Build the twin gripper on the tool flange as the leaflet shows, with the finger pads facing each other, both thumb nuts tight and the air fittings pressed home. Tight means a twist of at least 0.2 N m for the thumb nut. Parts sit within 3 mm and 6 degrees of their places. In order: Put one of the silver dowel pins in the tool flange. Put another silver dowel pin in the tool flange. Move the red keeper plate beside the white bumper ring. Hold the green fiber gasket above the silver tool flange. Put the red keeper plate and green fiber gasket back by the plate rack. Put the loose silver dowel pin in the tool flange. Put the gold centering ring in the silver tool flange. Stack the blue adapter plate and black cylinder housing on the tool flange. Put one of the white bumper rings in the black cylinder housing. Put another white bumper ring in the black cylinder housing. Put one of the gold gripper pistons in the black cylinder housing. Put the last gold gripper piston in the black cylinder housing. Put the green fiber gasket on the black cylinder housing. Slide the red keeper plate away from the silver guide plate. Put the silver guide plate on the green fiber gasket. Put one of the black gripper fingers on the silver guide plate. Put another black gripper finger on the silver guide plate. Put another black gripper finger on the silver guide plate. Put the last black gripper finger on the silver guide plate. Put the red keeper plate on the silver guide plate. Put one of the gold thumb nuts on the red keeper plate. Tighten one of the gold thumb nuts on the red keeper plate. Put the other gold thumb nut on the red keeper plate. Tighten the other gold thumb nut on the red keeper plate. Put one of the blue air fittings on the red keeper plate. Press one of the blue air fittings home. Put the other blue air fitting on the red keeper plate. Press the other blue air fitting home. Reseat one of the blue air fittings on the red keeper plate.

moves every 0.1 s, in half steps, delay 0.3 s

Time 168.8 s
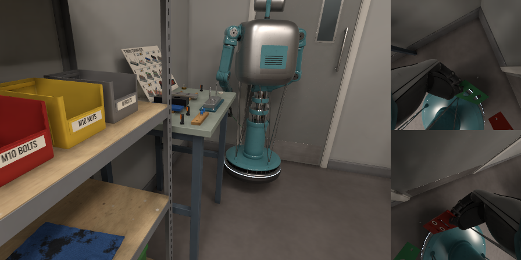C522 R650665781450587495586550508000t515540624i523552625m506552625e700571745 L585669777564576506576436507000t517458623i525450625m508449625e555574719

hold
hold
hold
hold
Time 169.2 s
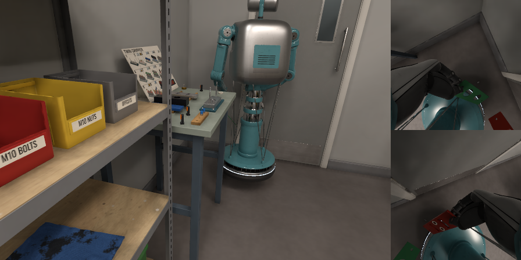C522 R641665786450587495586550508000t515540624i523552625m506552625e691571749 L576669781564576506576436507000t517458623i525450625m508449625e546574723

hold
R500500500
R500504500e497506495 L500504500
R500512500e493516486 L500512500e500512500
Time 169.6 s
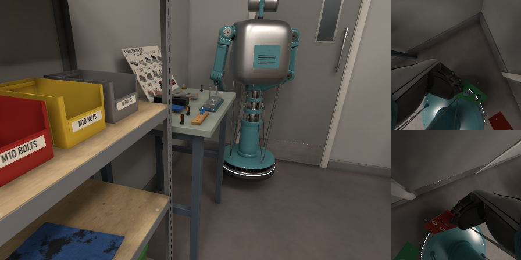C522 R641665786450587495586550508000t515540624i523552625m506552625e691571749 L576669781564577506576436507000t517458623i525450625m508449625e547574723

R501520497e493528481 L500520500e498522501
R501528497e494536483 L499528498e497530499
R500534500e493542486 L499536498e497538499
R500542500500500500500e490546485 L500544500e499540503
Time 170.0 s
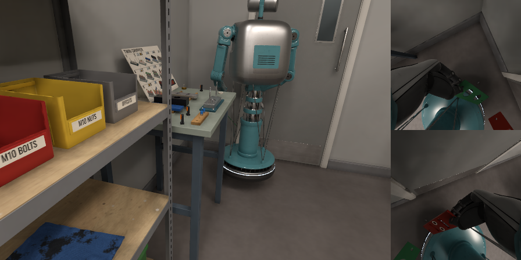C522 R641666786450587495586550508000t515540624i523552625m506552625e690572748 L576670781564577506576436507000t517458623i525450625m508449625e547575723

R499548498e487546486 L502550499e501542506
R499550498e487546491 L502550499e501542506
R500546500e489544492 L500546500e498542505
R500542500e494544492 L500542500498500501500e494540505
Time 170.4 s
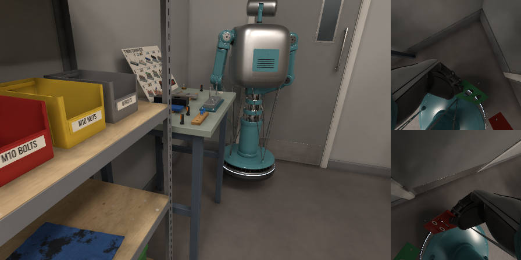C522 R642676785450587495586550508000t515540624i523552625m506552625e688584744 L576680781564577506576436507000t517458623i525450625m508449625e546584724

R500540500e497544493 L500540500e491540504
R499540498e497544493 L500540500t505471484m497515490e492540502
R500538500e497542493 L499538498e493540499
R500540500e495542494 L499540498e496540500
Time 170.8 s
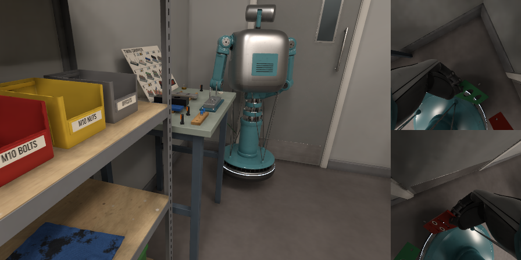C522 R641685785450587495586550508000t515540624i523552625m506552625e686591743 L576689781564577506576436508000t517458623i525450625m508449625e546591725

R500540500498500501500e496542495 L499540498e496540500
R499540498e496542495 L500542500e496540502
R500540500500500500500e495542494 L500542500e496540502
R502538499e497542493 L500538500e496540500
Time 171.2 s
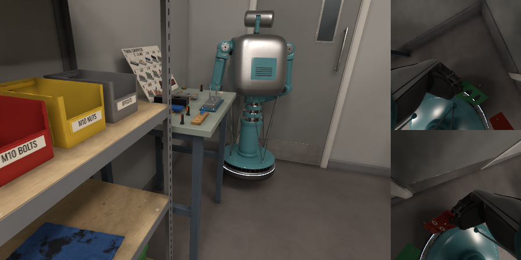C522 R641694785450587495586550508000t515540624i523552625m506552625e685600741 L576698780564577505576436508000t517458623i525450625m506449624e544600726

R500540500e496540495 L500540500e498540501
R500540500e494540496 L500542500e499540503
R499540498e495540494 L501540502i493518490m499514491e496540502
R500540500e495540494 L500540500e496540502
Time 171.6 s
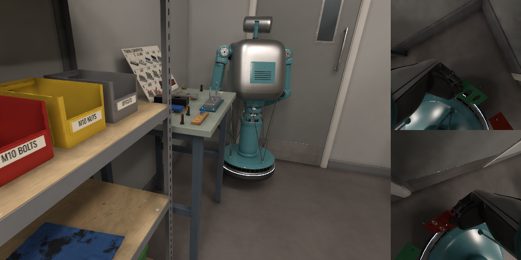C522 R641702785450587494586550507000t515540624i523552625m506552625e684609740 L576706780564577505576436508000t517458623i525450625m506449624e544609726

R500540500e496540495 L499540498e496540500
R500540500e493540495 L500540500e496540502
R500540500e493540495 L500542500e497540504
R500540500e491538495 L500542500e499540503
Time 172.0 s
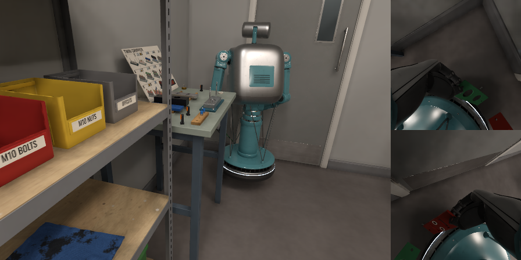C522 R642711785450587494586550507000t515540624i523552625m506552625e683618739 L576716780564577505577436508000t516458623i525450625m505449624e543618726

R500540500e491538495 L500540500e499538503
R500538500e491536495 L502538499e496538502
R500540500e490536494 L500538500e497538504
R500540500e488536494 L501540502e499538503
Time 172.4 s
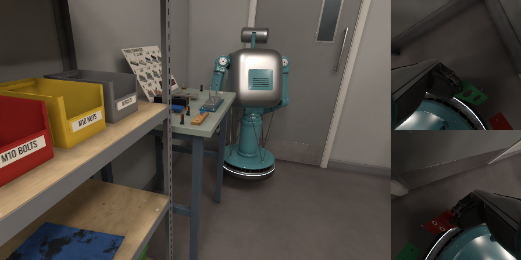C522 R642720785450587494586550508000t515540624i523552625m506552625e681627738 L576725780564577505577436508000t516458623i524450625m505449624e543626727

R501538502e488536494 L501540502e497538504
R501538502t503530484m498480487e486536494 L501540502e497538504
R498540501e483534493 L498540501e496538502
R498536501e484532490 L498536501e496536500
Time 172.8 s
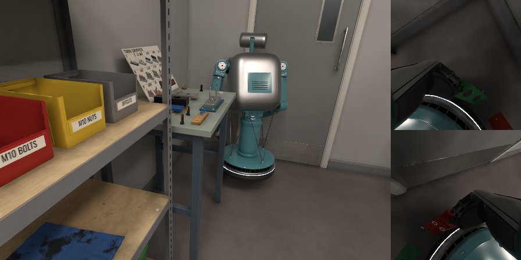C522 R642729785450587494586550507000t515540624i523552625m506552625e679635737 L576733780564577505576436508000t516458623i524450625m505449624e542635728

R499528503503500501500e485530487 L499528503502500499500e494534496
R502518504e482520486 L499520503t505471485i494519490e495524498
R501510502e478508491 L499510503
R500504500
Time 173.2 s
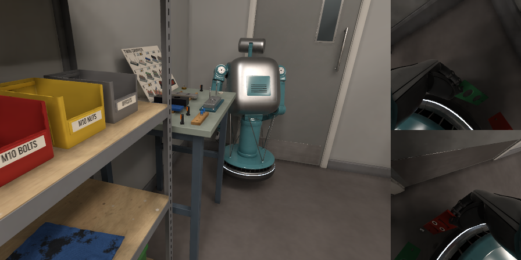C522 R641738785450587494586550507000t515540624i523553625m506552625e676642735 L576742781564577505576436508000t516458623i524450625m505449624e541643728

hold
hold
hold
R498504501 L501506497
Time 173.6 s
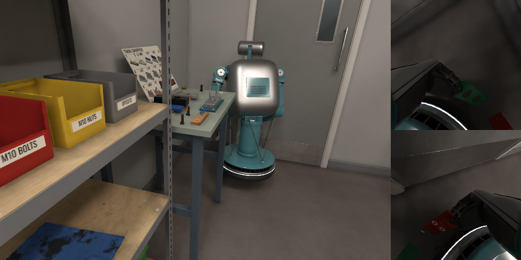C522 R641740786450586495586550508000t515540624i523553625m506552625e672645733 L576744781564577506576436507000t516458623i523449625m505449624e541646728

R495510503500498500500e503506512 L501512497500498500500
R493514503501496497500 L500516496503498501500
R493518503501496497500e506510522 L502520495503498501500
R491520504500496500500 L503522492503496501500
